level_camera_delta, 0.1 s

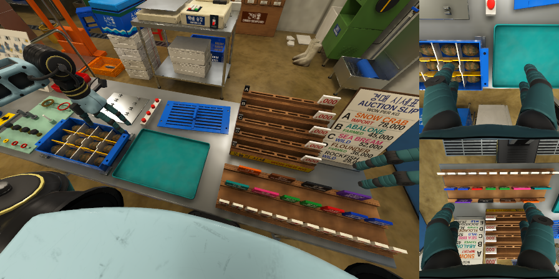R 359 260 71, 0 100 0, -97 0 25, 112, tips 19 -66 131, 19 66 131, -19 66 131, -19 -66 131. L -372 400 329, 0 100 0, 97 0 -26, 112, tips 18 67 131, 19 -66 131, -19 -66 131, -19 66 131. Base. Camera 572, 0 84 54, 100 0 0

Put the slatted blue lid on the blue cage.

R500500500t500500500i500500500m500500500r500500500 L504500502t500498500i500502500m500502500r500498500 B500500500
